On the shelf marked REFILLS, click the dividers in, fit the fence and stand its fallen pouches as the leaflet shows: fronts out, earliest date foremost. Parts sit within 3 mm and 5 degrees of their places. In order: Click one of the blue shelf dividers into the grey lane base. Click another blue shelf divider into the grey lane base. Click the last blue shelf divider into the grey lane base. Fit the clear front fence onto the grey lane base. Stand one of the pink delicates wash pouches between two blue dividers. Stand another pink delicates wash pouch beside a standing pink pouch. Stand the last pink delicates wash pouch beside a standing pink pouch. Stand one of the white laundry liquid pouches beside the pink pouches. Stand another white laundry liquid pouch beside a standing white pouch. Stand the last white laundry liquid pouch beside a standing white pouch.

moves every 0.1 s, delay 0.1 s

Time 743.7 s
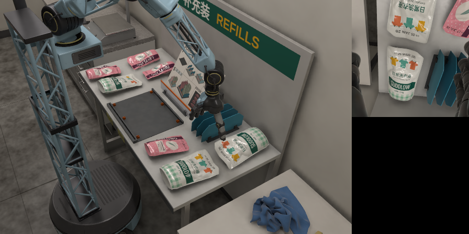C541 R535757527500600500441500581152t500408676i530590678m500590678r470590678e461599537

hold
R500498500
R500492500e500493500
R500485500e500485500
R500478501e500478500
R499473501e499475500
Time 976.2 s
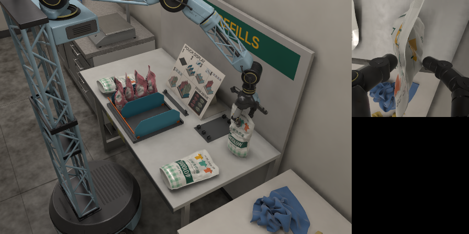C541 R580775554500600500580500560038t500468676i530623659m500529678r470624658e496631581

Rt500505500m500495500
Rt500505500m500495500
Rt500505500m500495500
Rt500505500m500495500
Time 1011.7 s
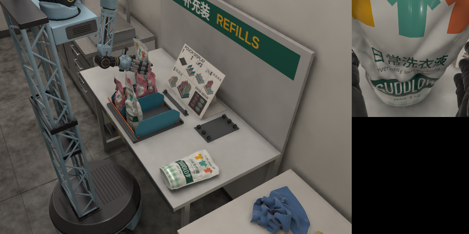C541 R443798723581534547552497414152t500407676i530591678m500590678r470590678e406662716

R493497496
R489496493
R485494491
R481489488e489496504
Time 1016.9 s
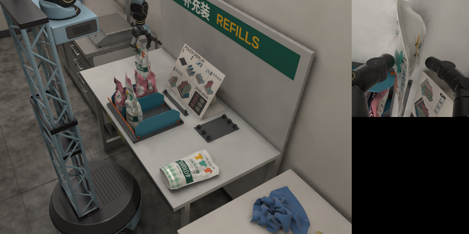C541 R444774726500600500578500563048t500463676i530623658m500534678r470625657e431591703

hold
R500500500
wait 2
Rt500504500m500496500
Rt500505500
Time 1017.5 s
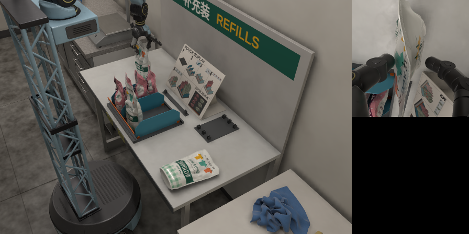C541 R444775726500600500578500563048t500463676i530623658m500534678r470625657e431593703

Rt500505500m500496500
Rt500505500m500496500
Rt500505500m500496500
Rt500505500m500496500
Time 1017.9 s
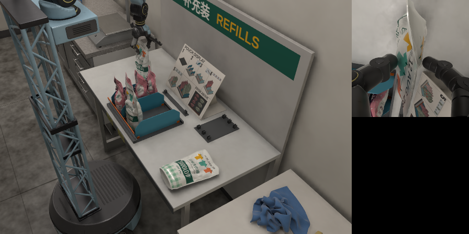C541 R444775726500600500578500563037t500469676i530623658m500529678r470625657e431593703

Rt500505500m500496500
Rt500505500m500496500
Rt500505500m500496500
Rt500505500m500496500
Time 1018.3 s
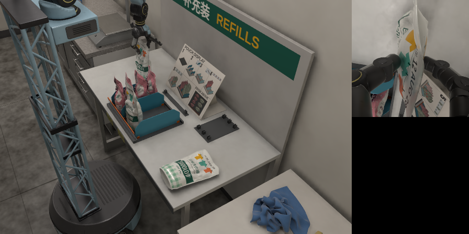C541 R444775726500600500578500563028t500474676i530623658m500525678r470625657e431593703

Rt500505500m500495500
Rt500506500m500495500
Rt500506500m500494500
R500499500t500507499m500494499
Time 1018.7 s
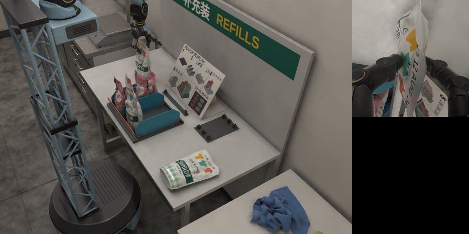C541 R444775726500600500578500563022t500477677i530623658m500522679r470625657e431593703

Rt500507499m500493499
Rt500504499m500493499
Rt500504499m500496499
Rt500510496i500499501m500486495r500496504
Rt500516494i500495504m500478491r500493506
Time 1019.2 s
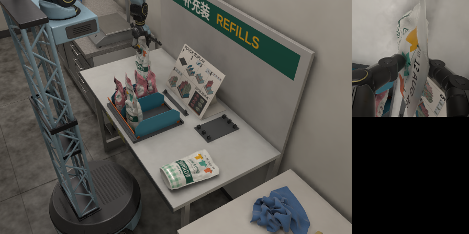C541 R444775726500600500578500563016t500480677i530623658m500520679r470625657e431593703

Rt500518493i500492507m500475489r500493506
Rt500516493i500492506m500478490r500492506
Rt500515494i500492506m500479491r500492506
Ri500492506m500480491r500492506
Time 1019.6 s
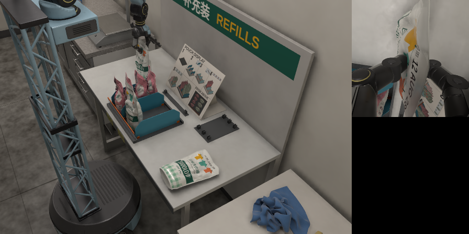C541 R444775726500600500578500563002t500487675i530615665m500512677r470616664e431593703

Ri500492505r500492505
Rt500514494r500492505
R500499500r500493504
Ri500495503r500493504
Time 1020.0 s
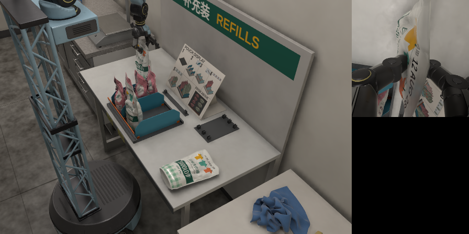C541 R444775726500600501578500563001t500487675i530605671m500512677r470606671e431593703

Rt500514494i500494503m500480490r500494503
Rr500495502
R500498500i500497502r500496502
R500495500i500496502r500496502
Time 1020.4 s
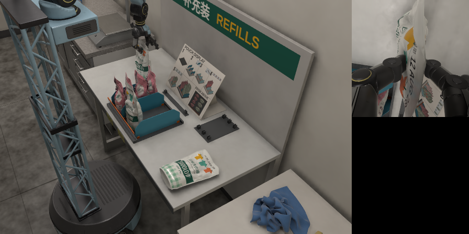C541 R444775726500600500578500563001t500488675i530600674m500512677r470598675e431593703

R500490500i500497501
R500485500i500499500
R501479501i500499500
R500474501i500498501m500479490r500499500
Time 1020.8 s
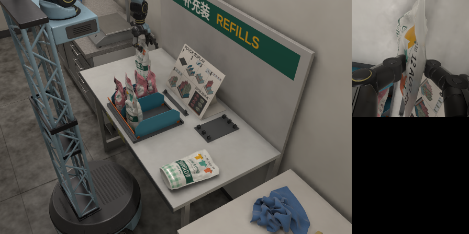C541 R444772726500600500578500563001t500488675i530597676m500512677r470595676e431590703

R499465500
R499455499
R499447500
R499444499t500514493
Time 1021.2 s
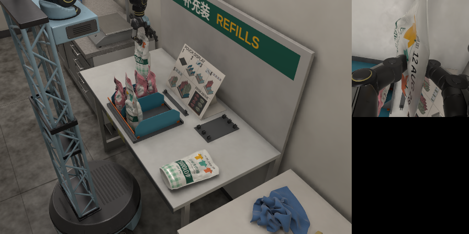C541 R444758726500600501578499563001t500488675i530595677m500512677r470594676e428579699

R499444499
R501444499
R502444497
R503445492499501501500t500514494m500478489
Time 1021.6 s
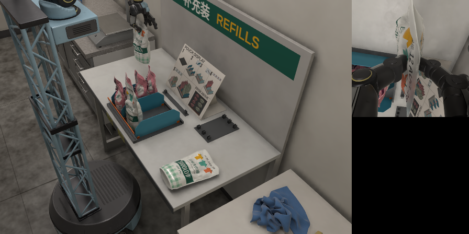C541 R444736726500600501578499563001t500488675i530595677m500512678r470594676e423561690

R504446486498501502500
R505446479498502502500
R506449472498502502500t500515493
R507458465498502502500m500478489
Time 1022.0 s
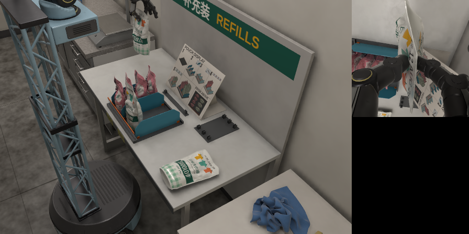C541 R445715720499600500579501561001t500488676i530595677m500512678r470594676e420544677

R508471459498502503500
R510485452
R511495447498502502500
R512499443498502502500
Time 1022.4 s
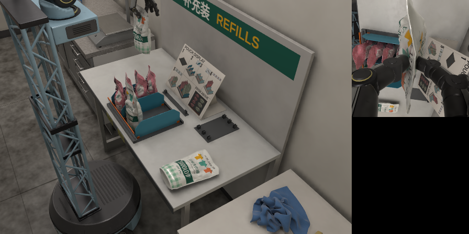C541 R448706702496600498581504559001t500488676i530595677m500512678r470594676e420534663

R511499443498502502500
R511498444498501502500
R512498445498502502500
R512496445
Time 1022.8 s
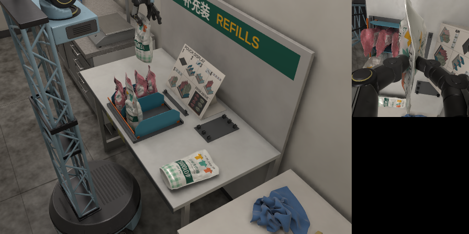C541 R452707680493600496582508557001t500488676i530595677m500512678r470594676e426531652

R511496444498502502500
R511496444
R511496444498502502500
R511496444498502502500
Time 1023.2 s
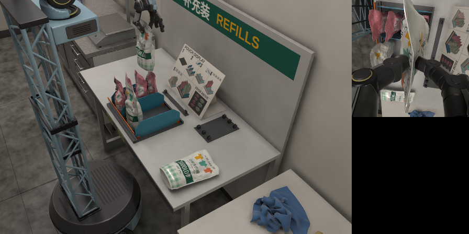C541 R457707657491599495583510555001t500488676i530595677m500512678r470594676e432528640

R510496444498502502500
R510496444498502501500
R510496447498502501500
R509496453498502502500
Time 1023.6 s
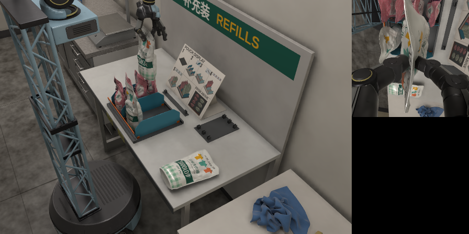C541 R460706634488599494584513552001t500488676i530595677m500512678r470594676e436527627

R509497460
R508497467
R506501473
R504509479
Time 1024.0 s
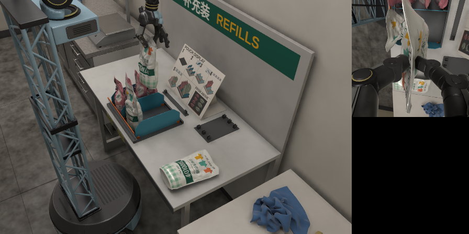C541 R463706618486599493585515551001t500488676i530595677m500512678r470594676e440527618

R503521486
R503533494
R502541499
R500545502
